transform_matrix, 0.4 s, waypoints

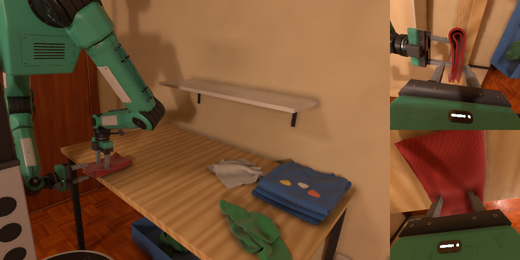R 292 95 28, -8 -1 -100, 3 -100 0, 65. L 213 104 13, 100 -1 -4, -4 0 -100, 50. Base. Camera -230 -973 584, 70 64 -32, 69 -72 4
right matrix: 0.997 0.033 -0.076 0.292 0.033 -0.999 -0.005 0.095 -0.076 0.003 -0.997 0.028; gripper: 0.065
left matrix: -0.010 -0.041 0.999 0.213 -1.000 0.002 -0.010 0.104 -0.001 -0.999 -0.041 0.013; gripper: 0.050
base: 0.000 0.000 0.000

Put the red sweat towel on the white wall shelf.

right matrix: 0.996 0.033 -0.078 0.291 0.032 -0.999 -0.007 0.094 -0.079 0.004 -0.997 0.027
left matrix: -0.011 -0.039 0.999 0.226 -1.000 0.002 -0.011 0.104 -0.002 -0.999 -0.039 0.012
